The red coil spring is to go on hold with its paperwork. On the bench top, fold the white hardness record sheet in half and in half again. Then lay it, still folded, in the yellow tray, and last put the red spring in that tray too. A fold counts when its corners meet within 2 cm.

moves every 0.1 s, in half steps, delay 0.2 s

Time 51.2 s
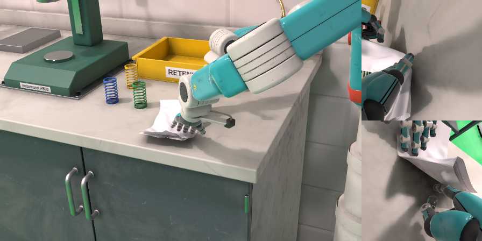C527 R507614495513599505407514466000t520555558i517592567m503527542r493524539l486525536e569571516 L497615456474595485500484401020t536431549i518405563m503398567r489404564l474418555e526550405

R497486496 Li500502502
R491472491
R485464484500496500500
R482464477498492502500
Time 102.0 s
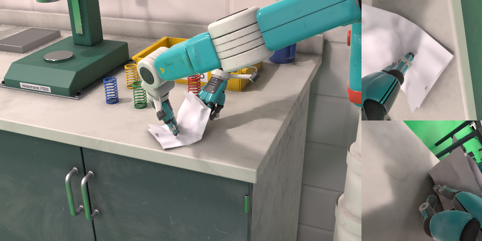C527 R513613482507599507431510429000t521555558i517591568m503527542r493524539l486525536e563561523 L477609466437577509432451445020t537431549i517404563m501399567r489403563l474418555e520549422

Li503502502
Lm505500501
R507496505500502500500 L505504495500492500500
R508494515500504500500 L508506489502480498500
R509494521502506498500 L512508484503474495500i503502503m505500500
R511496520502506498500 L514508484503472493500i504502503e501494492
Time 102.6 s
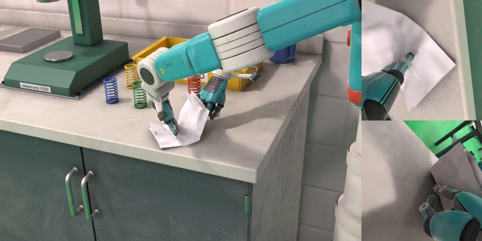C527 R513612484507599507430510429000t521555558i517591568m503527542r493524539l486525536e564561524 L478609465438578506435453440020t537431549i517405563m502398566r489403563l474418555e520549421

R511496520502506500500 L514508484503470493500
R509494521502508500500 L514508486503470493500
R509494521502508500500 L516508485503470493500
R509494521500506498500 L516508487503470493500i505503503
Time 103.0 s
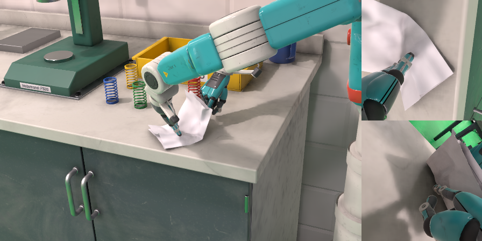C527 R515612488509599508427512433000t521555558i517591568m503527542r493524539l486525536e566560527 L480610462443582497447460426021t537431549i517405563m504397565r489403563l474418555e521548418

R511496520500506498500 L516508487503470493500m503502501
R511494520502506500500e504490513 L518508487503470493500
R509494521502506500500 L518508489503470493500m502503502
R509494521502506500500 L516508489503470493500i505502502m501503503
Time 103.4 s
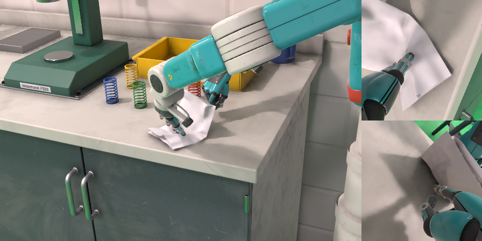C527 R516611492510599508424513437000t521555558i517591568m503527542r493524539l486525536e568559531 L483612459449586489462466414020t537431549i517405563m505398566r489403563l474418555e521547414

R508496515 L517508491503470493500i505503502m501504504
R505498507500502500500 L519508491503470493500i505503503m500504504
L519508493501470494500m500504505
L519508493501470494500i505503503m499504505
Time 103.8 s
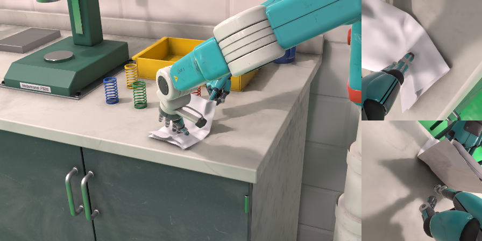C527 R517610496511599509422514439000t521555558i517591568m503527542r493524539l486525536e569558533 L486613458457589483480472406020t537431549i517405563m505399566r489403563l474418555e522547412

L517508493503470493500
L517508495503470491500m498504505
L515506495501476494500
Lm498504505
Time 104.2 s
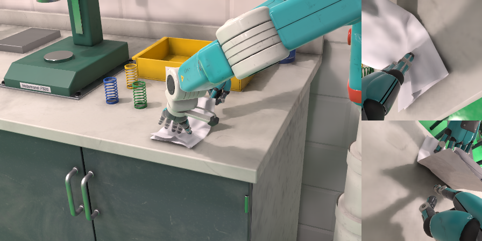C527 R517610496511599509422514439000t521555558i517591568m503527542r493524539l486525536e569558533 L490614457468592479501478403020t537431549i518405563m504398566r489403563l474418555e523547410

hold
Li505504504m498505505
hold
Lm497505505
Li504504504
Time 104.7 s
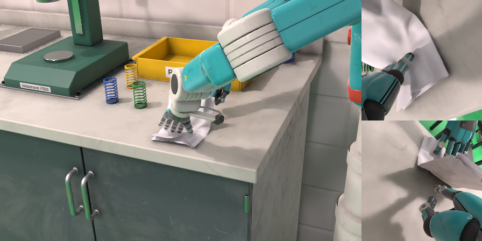C527 R517610496511599509422514439000t521555558i517591568m503527542r493524539l486525536e569558533 L490614457469592478503478402020t537431549i518405563m504398567r489403563l474418555e523548409

Lm497505505
R502500498
Lm497505506
hold
Lm497505505
Lm497505506
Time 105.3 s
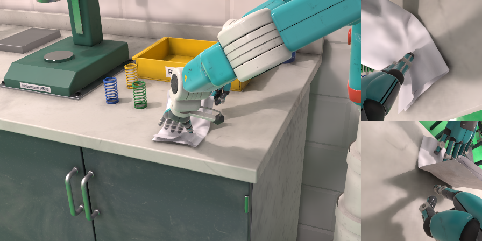C527 R517610495511599509422514439000t521555558i517591568m503527542r493524539l486525536e569558532 L490614457469592478503478402019t537431549i518405564m504399567r489403563l474418555e523548409

R502498498
R502496488 Lm497504504
R504494477
R503492471 Li504503503
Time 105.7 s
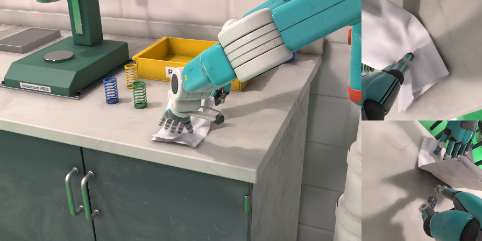C527 R517610494511599509422514439000t521555558i517591568m503527542r493524539l486525536e569558532 L490614457469592478503478402019t537431549i518406564m503399568r489403563l474418555e523548409

R499492470
R496494472
R494496473
R494500477
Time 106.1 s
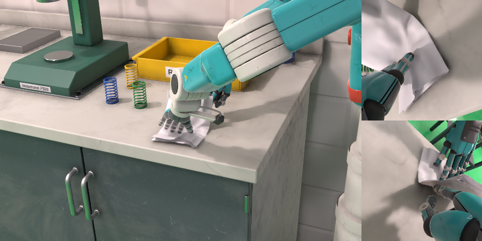C527 R516609488511599509422514439000t521555558i517591568m503527542r493524539l486525536e567558529 L490614457469592478503478402019t537431549i518405564m503399567r489403563l474418555e523548409

R495502481
R497506482
R497506484
hold
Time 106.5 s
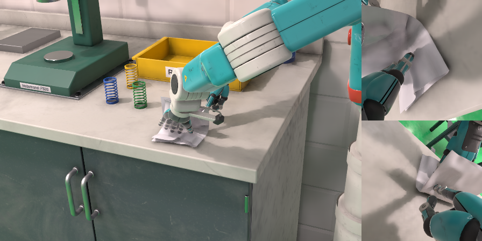C527 R515610483511599509422514439000t521555558i517591568m503527542r493524539l486525536e564559526 L490614457469592478503478402019t537431549i518405564m503399567r489403563l474418555e523548409

R501500496
Lm497505505
hold
hold
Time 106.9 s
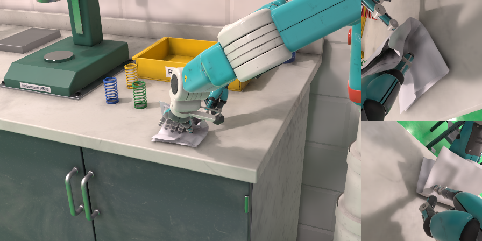C527 R515610483511599509422514439000t521555558i516591568m503527542r493524539l486525536e564560524 L490614457469592478503478402019t537431549i518405564m503399567r489403563l474418555e523548409

R502504502
R504512501 Li503503503
R504516501
R505518503
R505518503
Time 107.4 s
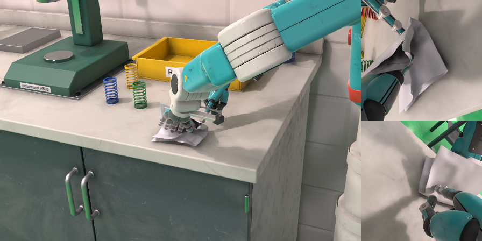C527 R515612483510599508422513439000t521555558i517592567m503527542r493524539l486525536e564560524 L490614457469592478503478402019t537431549i518405564m503399567r489403563l474418555e523548409

R505518503
R505516505 Lm497504504
R507516505
R507512503
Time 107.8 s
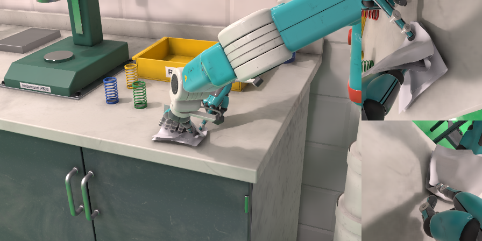C527 R515615483510599508422513439000t521555558i516594565m503527542r493524539l486525536e565562523 L490614457469592478503478402019t537431549i518405564m503399567r489403563l474418555e523548409

Lm498504504
hold
R502506500 Li504502503
L502504498
hold
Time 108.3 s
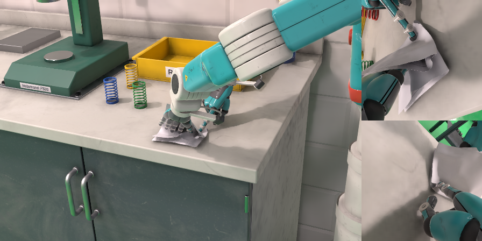C527 R515616484509599507422512439000t521555558i517596562m503527542r493524539l486525536e566563523 L490614457469592478503478402019t537431549i517405564m502399567r489403563l474418555e523548409

Li505502502m500503503
L502502498i505503503
L502496498i505502502m501503503
L499490494
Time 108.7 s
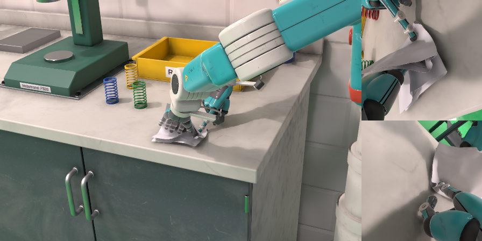C527 R515617484509599507422512439000t521555558i517596562m503527542r493524539l486525536e566563523 L490614457469592478503478402019t537431549i517405564m501400568r489403563l474418555e523548409

L495484485i504501500m501501502
L492482475m501499499e498482490
L486480464i497498498m501497497
L480478455i496498497m501499499
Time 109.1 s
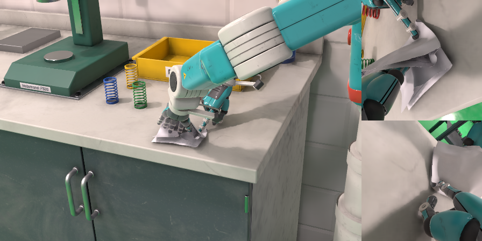C527 R515617484509599507422512439000t521555558i517597561m503527542r493524539l486525536e566563524 L489611454469592477503477403017t537431549i522408567m502401570r489403563l474418555e523545407

L480478449m501498497
L482478450i498499498m500500499
L487476456
L492476463m500501500
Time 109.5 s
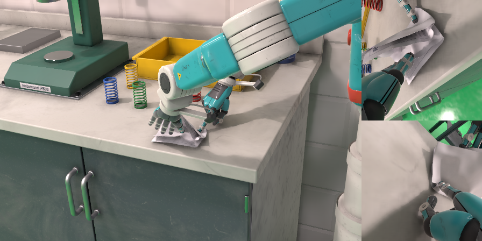C527 R515617484509599507422512439000t521555558i517597562m503527542r493524539l486525536e566563524 L485607445469592477503477403018t537431549i518406564m503400570r489403563l474418555e525542402

L499482480m500497496
L501492494
hold
hold
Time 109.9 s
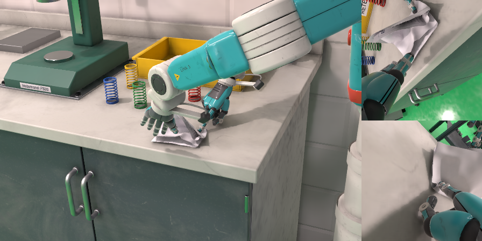C527 R515617484509599507422512439000t521555558i517597561m503527542r493524539l486525536e566563524 L483604439469592477503477403018t537431549i517405564m503402571r489403563l474418555e527541398

L503500504
L503508520502502498500
L502516536504504497500
L503524544506504497500
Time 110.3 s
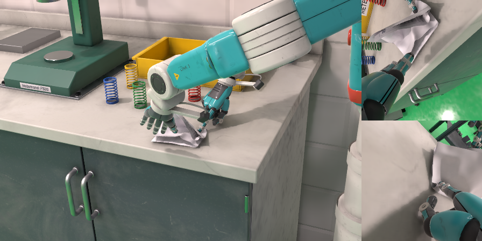C527 R515617484509599507422512439000t521555558i516597561m503527542r493524539l486525536e566563524 L483605441470593478502477403018t537431549i517405564m503401570r489403563l474418555e526541400

L506530539504504499500
L506532523
L506528509
L504524501
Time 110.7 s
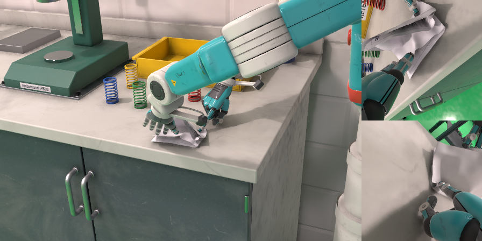C527 R515617484509599507422512439000t521555558i517597561m503527542r493524539l486525536e566563524 L483611448470593480500479402018t537431549i517405564m503401570r489403563l474418555e524546406

L502520500
L502512500
R504502501
R502496502 Li501501502m503501500
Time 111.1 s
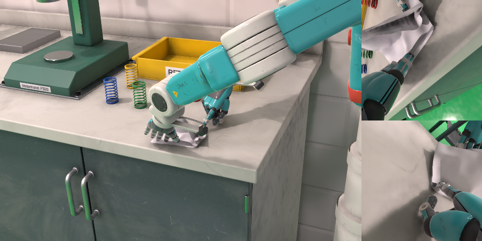C527 R515617484509599507422512439000t521555558i516597561m503527542r493524539l486525536e566563523 L483614448469593481500480402020t537431549i517405562m501398566r489403563l474418555e524548407

R502488502 Lm503501500
R502482502 Lm503501500
R505478505 Li501502503m503502500
R506472513502500498500 Li501503503
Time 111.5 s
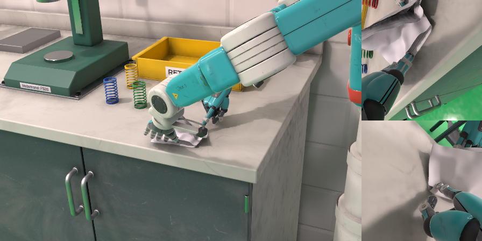C527 R515615484510599508422513439000t521555558i517593566m503527542r493524539l486525536e565562524 L483614448470594482500481402021t537431549i517404562m501397566r489403563l474418555e524548407

R506470523 Lm504502501
R497472529503498495500 Li501504504m503503502
R487476531505496495500 Li501504505m503500500
R482480527505496493500 Li502504505m503501501
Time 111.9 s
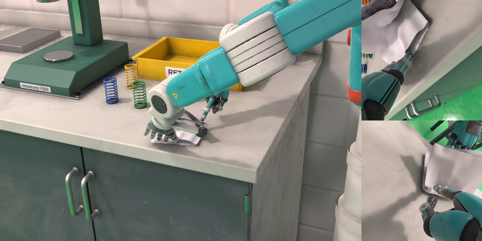C527 R514609489513599510423516439000t521555558i517591568m503527542r493524539l486525536e565559527 L483615448470593482500481402021t537431549i517404562m503398565r489403563l474418555e524548407

R482482525505496493500 Li502505506
R490488516
Li502506507m501501503
hold
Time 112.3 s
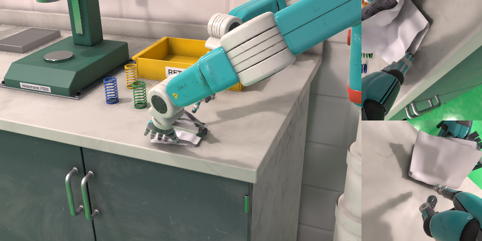C527 R511606493516598513425521437000t521555558i517591568m503527542r493524539l486525536e563555527 L483615448470594482500481402021t537431549i517404562m504398564r489403563l474418555e524548407

Li502507507m500503505
Lm500505506
Li502507507
L504504499
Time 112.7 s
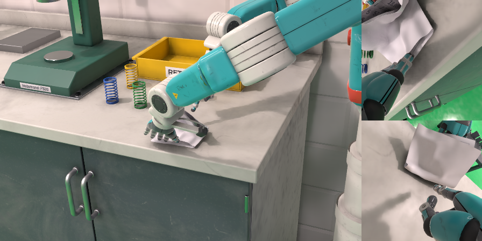C527 R511606493516598513425521438000t521555558i517591568m503527542r493524539l486525536e563555527 L483614448470594482500481402020t537431549i517405563m504397566r489403563l474418555e524548407

Lm499505505
R501498494 Lm499505505
R499494480 Lm499505505
R497490468e483492482 Li503505505
R498488464
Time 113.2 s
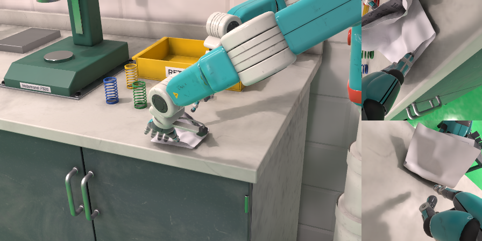C527 R511605490516598513425521438000t521555558i517591568m503527542r493524539l486525536e562555526 L483614448470594482500481402019t537431549i517406564m503399567r489403563l474418555e524548407

R494492464 Li504505505
R489500467 Lm499505505
R485510472
R485516480
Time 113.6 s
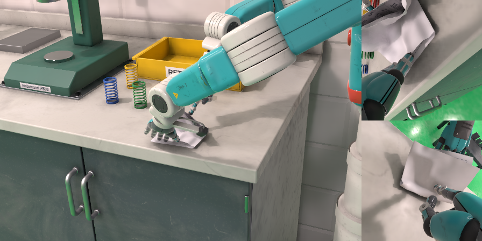C527 R509604484516598513425521438000t521555558i517591568m503527542r493524539l486525536e559555521 L483614448470594482500481402019t537431549i517406564m503399567r489403563l474418555e524548407

R486518490 Li504505505
R487516496 Li505505505
R489514498
R491514497
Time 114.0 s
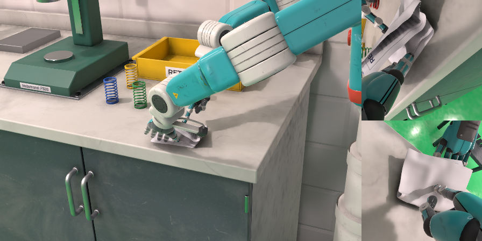C527 R505608481516598513425521438000t521555558i517591568m503527542r493524539l486525536e557556515 L483614448470594482500481402019t537431549i517405564m503399567r489403563l474418555e524548407

R491514497
R491514497 Li505505505m499504505
R496510499 Lm499505506
R500504500
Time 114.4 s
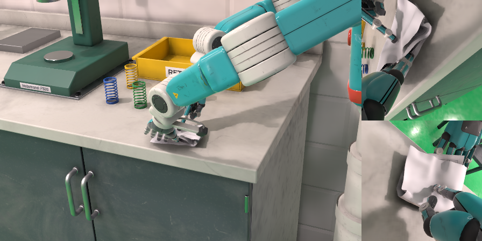C527 R503612480516598513425521437000t521555558i518591569m503527542r493524539l486525536e555557510 L483614448470594482500481402019t537431549i517405564m503399568r489403563l474418555e524548407

Li505505505m499504505
hold
Lm500504504
R502500502 Li505505504
R500506502 Lm500505505
